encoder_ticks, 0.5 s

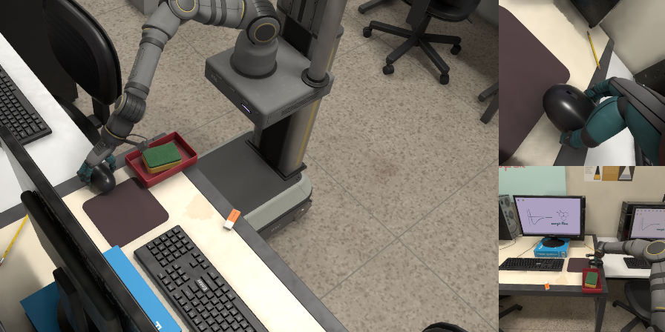R joints 25 67 55 78 -93 41 63, 649 77 22, 0 0 -100, 100 -6 0, 56, tips 12 8 105, 18 76 106, 4 78 105. Torso joints 480. Camera 1035 928 1218, -48 -42 -77, -76 64 12
2337,2806,2672,2930,995,2510,2768,56,12,8,105,18,76,106,4,78,105,480

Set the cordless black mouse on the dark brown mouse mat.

2151,2845,2685,2811,992,2609,2825,42,14,37,99,18,56,105,4,68,105,480
